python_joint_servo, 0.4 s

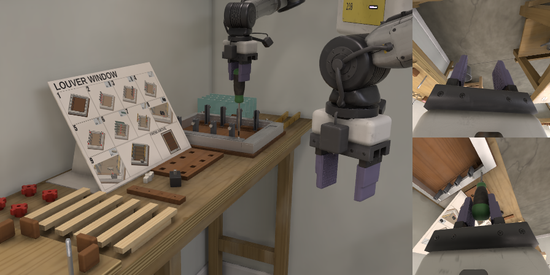R joints 25 82 -48 140 68 -82 21, 290 -352 237, 0 0 -100, -57 82 0, 29. L joints 32 92 -67 137 64 -66 86, 266 401 200, 0 1 -100, -58 82 0, 52. Torso joints 589. Base. Camera 527 1003 453, -10 -95 -28, -99 10 0
right.servo_j([0.436, 1.436, -0.830, 2.447, 1.190, -1.427, 0.375])
right.gripper.move(0.029)
left.servo_j([0.558, 1.597, -1.162, 2.388, 1.113, -1.157, 1.509])
left.gripper.move(0.052)
torso.move(0.589)
base.move(0.000, 0.000, 0.000)

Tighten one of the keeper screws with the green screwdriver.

right.servo_j([0.432, 1.434, -0.833, 2.445, 1.183, -1.424, 0.375])
right.gripper.move(0.000)
